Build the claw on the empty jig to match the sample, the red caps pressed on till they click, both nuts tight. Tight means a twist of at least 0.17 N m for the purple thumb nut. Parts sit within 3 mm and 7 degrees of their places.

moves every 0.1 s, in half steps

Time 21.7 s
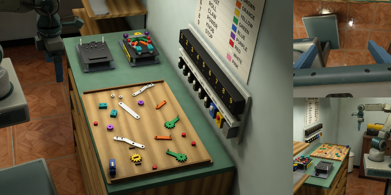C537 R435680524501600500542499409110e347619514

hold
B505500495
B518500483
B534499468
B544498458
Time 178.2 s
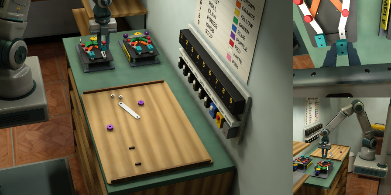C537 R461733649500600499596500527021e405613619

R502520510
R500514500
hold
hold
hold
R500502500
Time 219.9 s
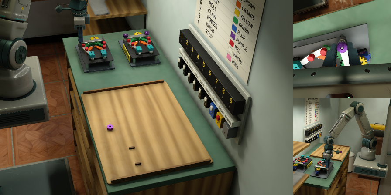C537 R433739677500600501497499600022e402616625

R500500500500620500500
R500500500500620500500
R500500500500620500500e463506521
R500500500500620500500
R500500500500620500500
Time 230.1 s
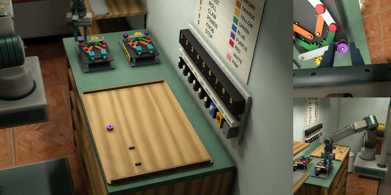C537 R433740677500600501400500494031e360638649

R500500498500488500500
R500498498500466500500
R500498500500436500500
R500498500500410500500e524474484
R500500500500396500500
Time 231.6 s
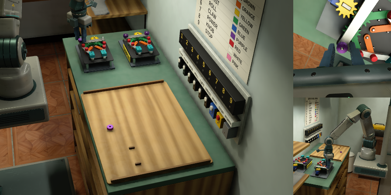C537 R433739677500600501585500448031e383620635

R500498498500390500500e531488482
R500500500500388500500
R500500500500388500500
R500500500500390500500
R500500500500390500500e528492485
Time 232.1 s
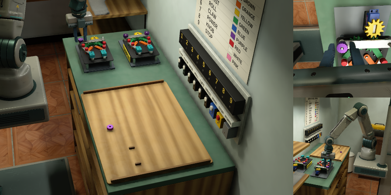C537 R433739677500600500590500544031e392617630

R500500500500390500500
R500500500500388500500
R500500500500388500500
R500498500502390500500e526496485
R500498500502390500500
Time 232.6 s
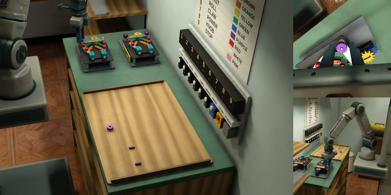C537 R433739677500600501510499599031e400616626

R500500498500390500500
R502500498500400500500
R500500500500422500500
R498500500500450500500
R500500500500476500500
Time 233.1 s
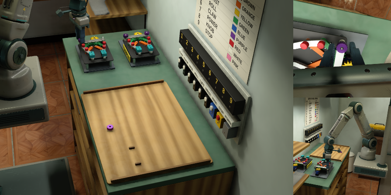C537 R433739677500600501444500583031e406616622

hold
hold
hold
R500500500500502500469
hold
hold
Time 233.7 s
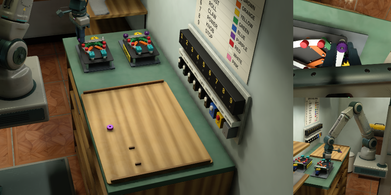C537 R433739677500600501443500582022e407616622

hold
R500500500500512500500
R500500500500534500500e485500507
R500500500500562500500
R500500500500588500500
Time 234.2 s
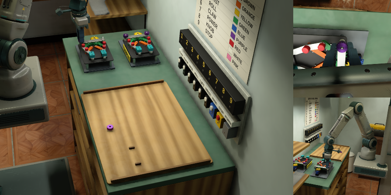C537 R433739677500600501464499593022e404616623

R500500500500604500500
R500500500500610500500e469502518
R498500500500612500500
R498502500500612500500
R498502500500610500500e469508518
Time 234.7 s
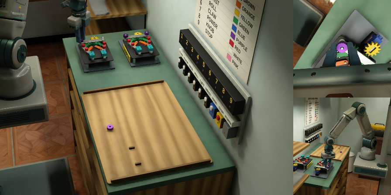C537 R433739677501600501558499582022e397616627

R500502500500610502500
R500502500500612502500
R500502500500612500500e465510520
R500502502500610500500
R500502502500610500500
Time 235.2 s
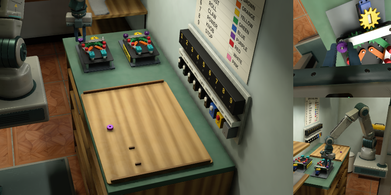C537 R433739677500600501600500495022e388618632

R500502502500612500500e463514521
R500502502500612500500
R500502502500610500500
R500502502500610500500e461520523
R502502502500612500500
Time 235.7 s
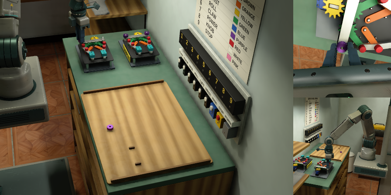C537 R432739677500600500549500413022e379622637

R502502500500612500500
R502502500500610500500e462526525
R502502500500610500500
R502502500500612500500
R502502500500612500500e462534525
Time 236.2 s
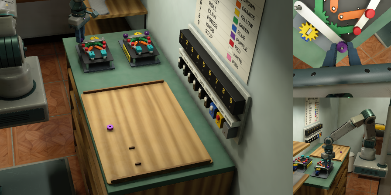C537 R432739677500600500453500412022e370629643

R502502500500612500500
R502502500500610500500
R502502500500600500500e467536522
R502502498498580500500
R500502498498552500500
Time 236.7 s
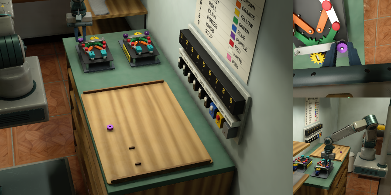C537 R432740677500600501401500483022e361637648

hold
R500502498500506500500
R500502498500500500500
hold
hold
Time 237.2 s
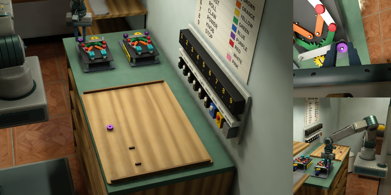C537 R432740677500600500400500493022e360638649

R502502498500500500514
R502502498500500500509
hold
hold
R498500500500486500500
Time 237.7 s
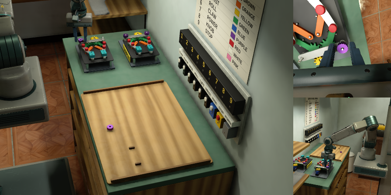C537 R433740677500600500400500493031e360638649

R500498500500464500500
R500498500500438500500
R502498500500412500500e524474486
R500500500500396500500
R500500500500390500500
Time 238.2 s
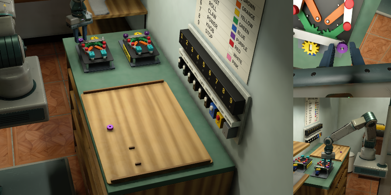C537 R432740677500600500429500430031e365632646

R500498500500388500500e535468478
R500498500500388500500
R500500500500388500500
R500500498500390500500e537476477
R500500498500390500500
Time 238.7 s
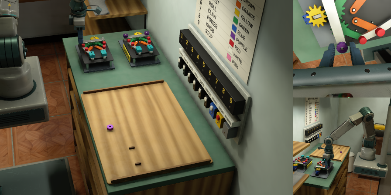C537 R433740677500600500522500402031e375625640

R500500500500390500500
R502498500500388500500e535480480
R502498500500388500500
R498500500500390500500
R500500500500390500500
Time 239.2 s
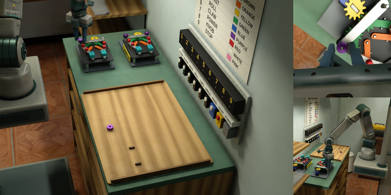C537 R433740677500600500594500466031e385620634

R500500498500390500500e531488482
R500500500500390500500
R500500500500390500500
R500500500500388500500e530492483
R500498500500388500500
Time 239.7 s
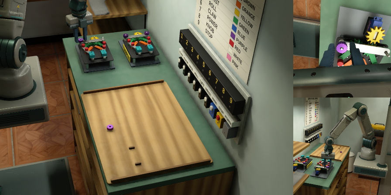C537 R433740677500600500578500562031e394617629

R498500500500390500500
R502500500500390500500
R502500498500390500500e528496485
R500498500500390500500
R498500500500388500500
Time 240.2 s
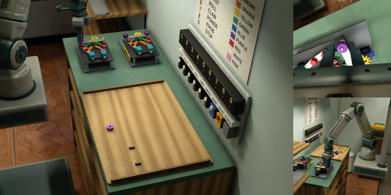C537 R433739677500600500490500600031e401616625

R500500500502400500500
R500500500500422502500e519498491
R500498500500450500500
R500500500500476500500
hold
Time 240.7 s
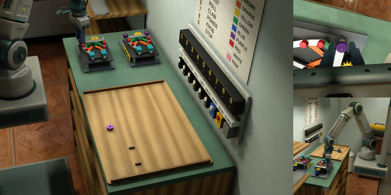C537 R433739677500600501442500582031e406616623

hold
hold
R500500500500502500469
hold
hold
hold
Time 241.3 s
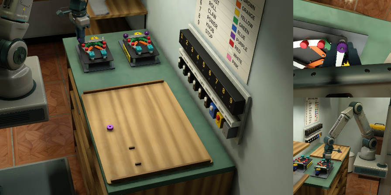C537 R433739677500600501443500582022e406616623

R500500500500512500500
R500500500500534500500
R500500500500562500500
R500500500500588500500
R500500500500604500500e470502515
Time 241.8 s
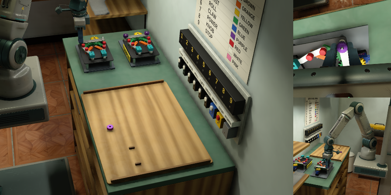C537 R433739677500600500491500600022e403616624

R500500500500610500500
R500500500500612500500
R500500500500612500500e468504516
R500500500500610500500
R500500500500610500500
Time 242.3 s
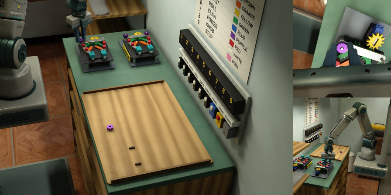C537 R433740677500600501579500561022e395617628

R500500500500610500500e465508518
R500500500500612500500
R500500500500612500500
R500500500500610500500
R500500500500610500500e463514523
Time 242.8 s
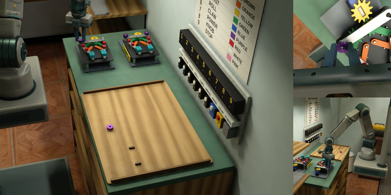C537 R433740677500600501594500466022e387619633

R500500500500612500500
R500500500500612500500
R500500500500612500500e461522521
R500500500500610500500
R500502500500610500500
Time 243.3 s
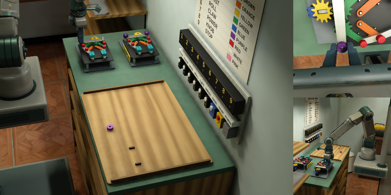C537 R432740677500600500521500402022e377624638

R500502500500612500500e462526525
R502502500500612500500
R502502500500610500500
R502502500500612500500e462534525
R500502500500612500500
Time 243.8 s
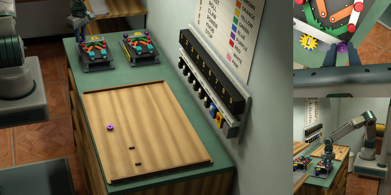C537 R433740677500600500429500429022e367631644

R500502500500614500500
R500502500500602500500e467534520
R500502500500582500500
R500502500500554500500
R502502498500526500500
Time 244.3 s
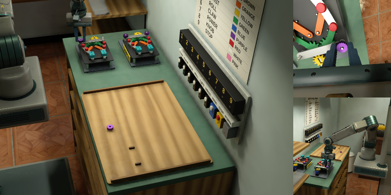C537 R432740677500600500400500492022e360638649

hold
hold
R500502498500504500500
R500502498500520500500
R500502498500536500500
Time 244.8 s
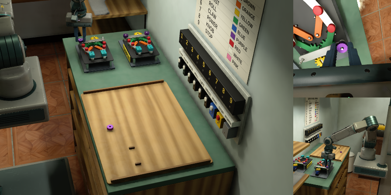C537 R432740677500600501400500502022e360638649

R500502500498530500500
hold
hold
hold
R500502500500502500514
R500502500500502500509
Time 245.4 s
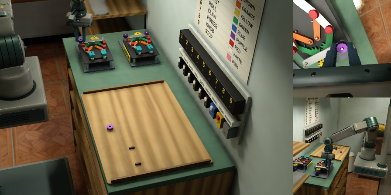C537 R432740677500600500401500511034e359640650

hold
hold
R502492498
R502480498e493494493
R502472489502496500500e494486489
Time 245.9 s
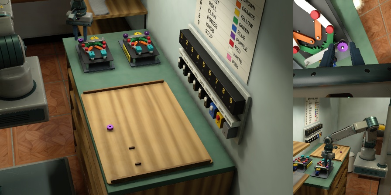C537 R433738676500600500401500512031e359639649

R508472474500488500500
R519478444500478500500
R531484409500466500500
R539488384500458500505
R543492371500454500500e555444456
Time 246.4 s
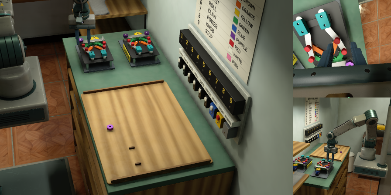C537 R439733656500600501401500484036e365628642

R542498367500450500500
R542502367498450500500
R544502367498450500500
R546504366498450500500
R544506367500450498505e584466443
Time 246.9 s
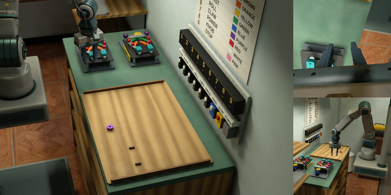C537 R451733620500600501418500443039e385615627

R544508367500450498500e584474443
R545508369500450500500e588482442
R546510368498450500500
R546512368498450498500
R545514369498450498500
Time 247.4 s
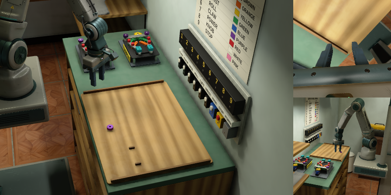C537 R462736586500600500451501413041e407610611

R546516368500450500503e590510444
R546518366500450500500e592518442
R545522371498452498496e589522436
R542526375498454498500e584526433
R536530392500458500500e574530437
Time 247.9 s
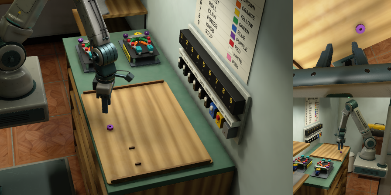C537 R473742552500600500493500400040e430615594

R528534416500468500500
R517534446500480498500
R506530475
R501522494
R500510500498500500500
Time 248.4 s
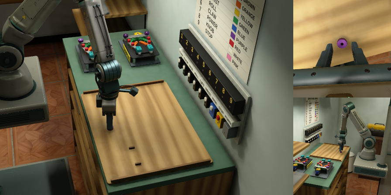C537 R476750542500600500505500400040e441621584

hold
R500500500
hold
R500506500
R500516500
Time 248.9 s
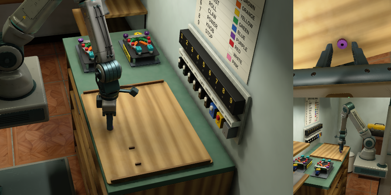C537 R476750542500600500505500400040e442621585

R500524500
R500522500
R500514500
R500506500
R500502500
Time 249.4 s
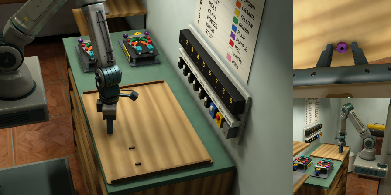C537 R476755542500600500505500400040e445624583

hold
R500500500500500500472
hold
hold
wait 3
R500486500500498500500
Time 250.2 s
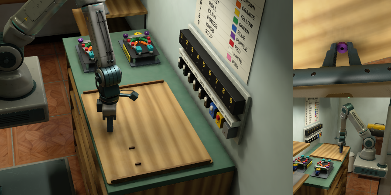C537 R476755542500600500505500400022e445624583

R499470506500494500500
R496456533500476500500
R491450564500452500500
R487450600502428500500e425454535
R482456621502410500500
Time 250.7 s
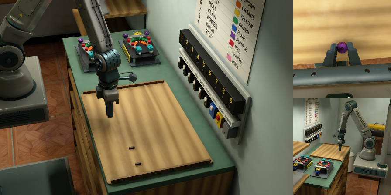C537 R474744555501600500537500407022e432615589

R480464631500402500500
R480470633500400500500
R480474635502400500500
R480476635502398500500
R481478637502398500500
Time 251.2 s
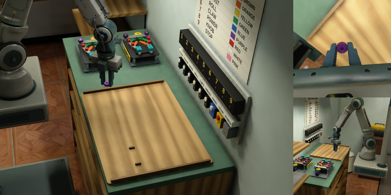C537 R470736590501600501596499472022e415608594

R481480637500398500500e472496525
R481482637500398500500e479500530
R481484637502398500500
R482486635502400500500
R483488637502398500500
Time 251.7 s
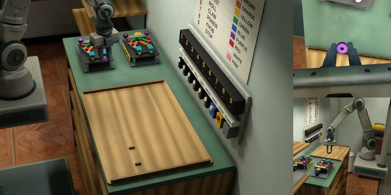C537 R465731626500600501580499560022e410608601

R481490639502398500500
R481492637500398500500
R483494637502398500500e515524550
R481496637502398500500
R481500629502404500500
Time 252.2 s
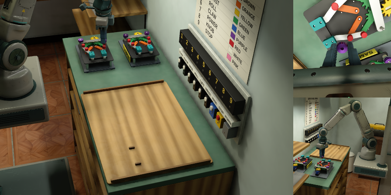C537 R460729663500600501498499600022e414614613

R483504616502414498500
R489510591502432498500
R491516564500452500500
R496520533500474500500
R500520512502490500500
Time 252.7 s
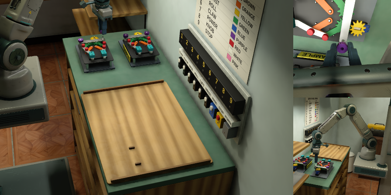C537 R458732684500600500446500584022e420622623

R500514502
hold
hold
hold
R500502498
R500506498
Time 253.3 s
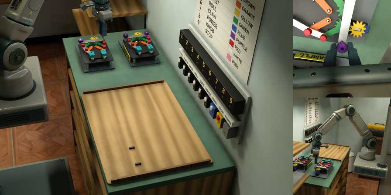C537 R458734684500600501446499584022e421622624

R500510498
R500512500
R500518500
R500522500
hold
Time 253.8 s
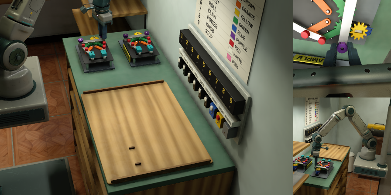C537 R457738684500600501446499584022e422624625

R500504500
hold
hold
R500502500500524500500
R500502500500552500500e482500513
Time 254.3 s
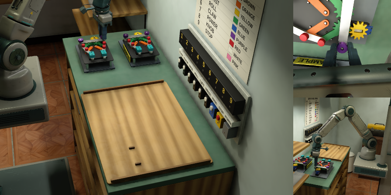C537 R458739684500600501456499590022e421624625

R500502500500580500500
R500502500500600500500
R500502500500612500500e468502524
R500502500500616500500
R500502500500616500500
